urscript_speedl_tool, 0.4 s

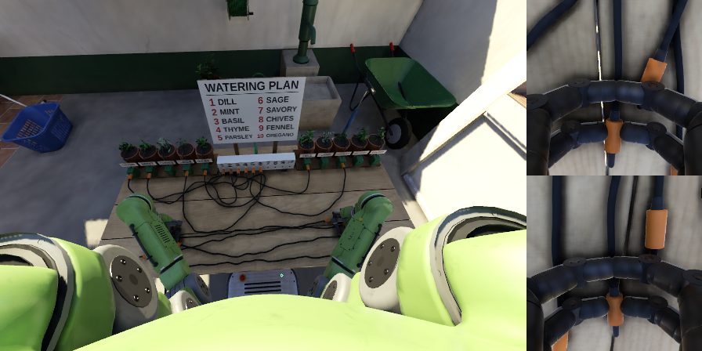R 329 761 217, -6 100 4, -20 -5 98, 0, tips 18 -5 130, 18 3 130, -18 12 129, -18 -12 130. L -374 761 169, 7 99 -13, 1 -13 -99, 0, tips 19 5 131, 18 -3 132, -18 -12 128, -18 12 129. Base. Camera 763, 0 85 53, 100 0 0

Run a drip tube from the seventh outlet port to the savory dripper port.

speedl(in_tool([0.000, 0.000, 0.000, 0.00, 0.00, 0.00]), a=5) # right
rq_move(254) # right
set_thumb([0.000, 0.000, 0.000]) # right
set_index([0.000, 0.000, 0.000]) # right
set_middle([0.000, 0.000, 0.000]) # right
set_ring([0.000, 0.000, 0.000]) # right
speedl(in_tool([-0.002, -0.030, -0.004, 0.20, 0.01, -0.01]), a=5) # left
rq_move(255) # left
set_thumb([0.000, 0.000, 0.000]) # left
set_index([0.000, 0.000, 0.000]) # left
set_middle([0.000, 0.000, 0.000]) # left
set_ring([0.000, 0.000, 0.000]) # left
set_base([0.000, 0.000, 0.000])
